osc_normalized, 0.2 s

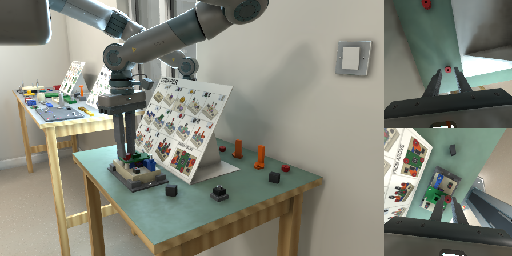R 298 -36 89, 0 0 -100, -95 -32 0, 23. L 670 205 43, 0 0 -100, -100 7 0, 40. Base. Camera -1 -801 367, 55 80 -25, 83 -56 0

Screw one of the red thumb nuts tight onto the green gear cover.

[-0.001, -0.001, 0.019, 0.000, 0.000, 0.000, 0.72, 0.000, 0.000, 0.000, 0.000, 0.000, 0.000, 0.37, 0.000, 0.000, 0.000]
